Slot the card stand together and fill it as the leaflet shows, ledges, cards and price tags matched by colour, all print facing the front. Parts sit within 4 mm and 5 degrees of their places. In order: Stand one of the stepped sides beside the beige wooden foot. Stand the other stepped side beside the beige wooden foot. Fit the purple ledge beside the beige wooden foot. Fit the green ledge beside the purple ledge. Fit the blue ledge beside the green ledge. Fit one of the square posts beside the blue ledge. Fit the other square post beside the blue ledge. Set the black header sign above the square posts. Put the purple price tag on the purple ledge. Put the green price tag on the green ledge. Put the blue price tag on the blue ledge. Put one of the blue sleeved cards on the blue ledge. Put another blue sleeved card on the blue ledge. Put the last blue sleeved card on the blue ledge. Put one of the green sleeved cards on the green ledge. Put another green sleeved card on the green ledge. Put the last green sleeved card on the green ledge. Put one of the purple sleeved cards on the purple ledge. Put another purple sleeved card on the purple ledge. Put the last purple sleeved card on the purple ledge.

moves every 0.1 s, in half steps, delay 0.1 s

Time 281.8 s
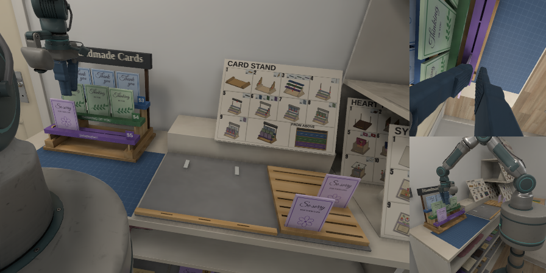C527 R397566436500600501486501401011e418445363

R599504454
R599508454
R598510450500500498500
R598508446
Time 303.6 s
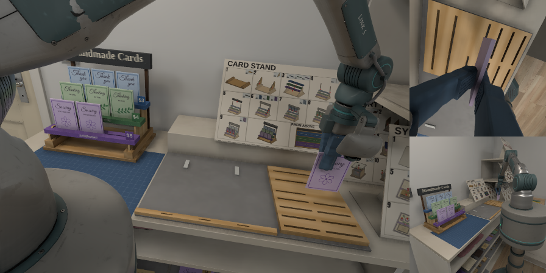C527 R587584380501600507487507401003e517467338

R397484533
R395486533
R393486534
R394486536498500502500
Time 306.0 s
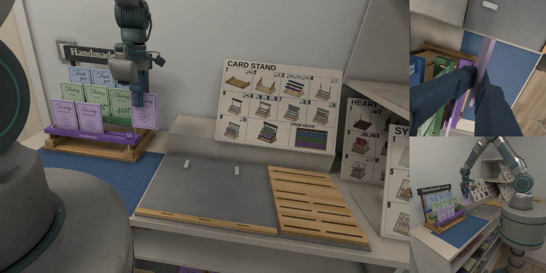C527 R451567429501600501487501401003e446438357

R402506533
R413520530500500502500
R429532524
R455542514
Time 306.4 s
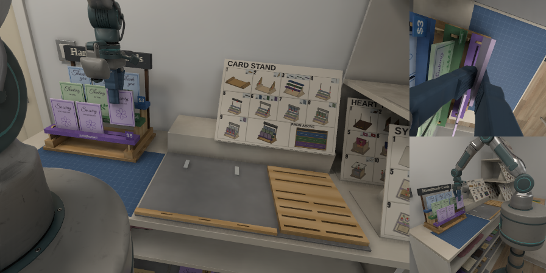C527 R431570436501600500487500401003e436442363

R478544505
R492532503
R498518500
R500506498
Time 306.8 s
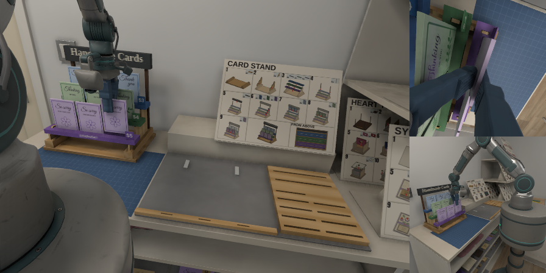C527 R426578438501600500487500401003e433448369

hold
hold
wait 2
R502498498
hold
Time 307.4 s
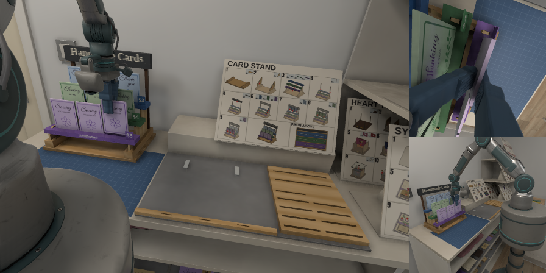C527 R426579438500600500487500401003e433448369

R502498498
hold
R500498498
hold
R500500498
R500504498
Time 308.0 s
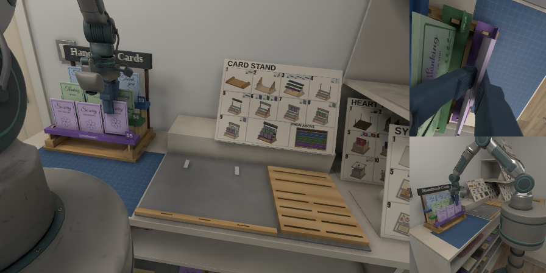C527 R427580438500600500487500401003e433448370

R498508498
R500506498
R500504498
R500502498
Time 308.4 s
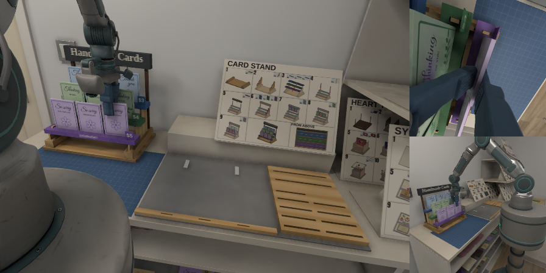C527 R427581438501600500487500401003e433449371

R500504498
R500504498
R500506498
R500506498
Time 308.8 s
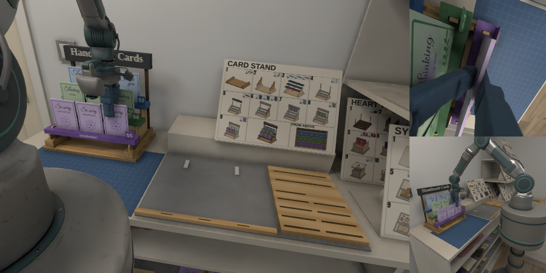C527 R427583438500600500487500401003e433450371

R500506498
R500506498
R500504498
R500498498
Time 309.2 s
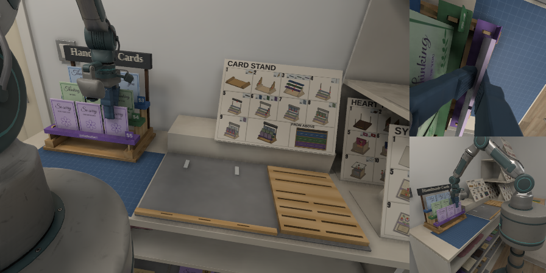C527 R427584438500600500487500401003e433451372

hold
hold
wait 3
R500498498500500500507
hold
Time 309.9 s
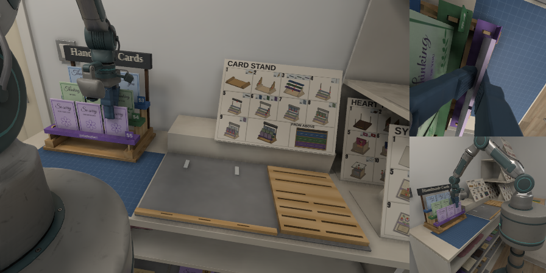C527 R427584438500600500487500401003e433451372

R499498496500500500514
R499498496500500500507
R499496494
R499496492
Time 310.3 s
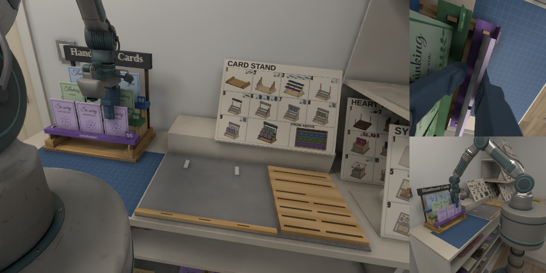C527 R427585438500600500487500401019e433451372

R499496492
R499490494
R499480494
R497464494
